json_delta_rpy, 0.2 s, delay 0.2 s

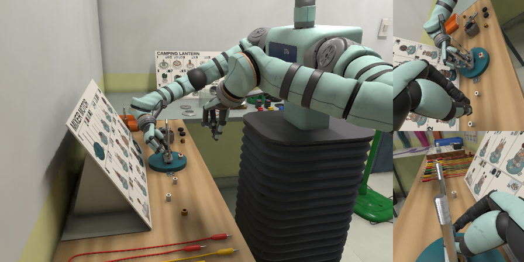R 491 59 56, -66 40 -63, 50 86 2, 1, tips 13 29 105, 13 50 106, 6 37 57. L 398 251 187, 0 0 -100, -47 88 0, 0, tips 11 -33 105, 15 -41 105, 5 -37 62. Base. Camera 591 884 452, -21 -91 -36, -98 21 4

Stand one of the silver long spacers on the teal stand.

{"right": {"position": {"x": 0.7, "y": -0.2, "z": -0.4}, "grip": 0.03, "thumb": {"thumb_x": 0.7, "thumb_y": -5.0, "thumb_z": 0.6}, "index": {"index_x": -0.5, "index_y": 4.7, "index_z": 0.6}}}
